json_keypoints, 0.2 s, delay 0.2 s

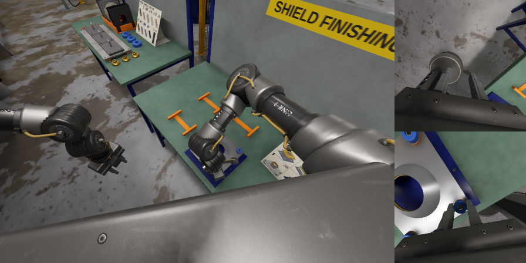R 298 -139 83, 4 -20 -98, -99 -17 0, 29. L 362 279 192, 0 0 -100, 82 -57 0, 42. Base. Head -10 58. Camera 118 -12 772, 52 -9 -85, -17 -98 0
{"right": {"points": [293.5, -115.6, 200.9, 321.8, -135.1, 83.4, 273.9, -143.4, 83.3]}, "left": {"points": [362.1, 278.6, 311.6, 387.1, 261.4, 191.5, 336.6, 296.5, 191.7]}, "base": [0.0, 0.0, 0.000], "head": [-0.174, 1.012]}

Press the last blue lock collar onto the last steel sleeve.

{"right": {"points": [293.6, -116.3, 198.2, 328.3, -134.8, 80.7, 267.6, -145.3, 80.5]}, "left": {"points": [362.0, 278.8, 311.5, 387.0, 261.5, 191.4, 336.5, 296.7, 191.6]}, "base": [-0.2, 0.0, 0.000]}
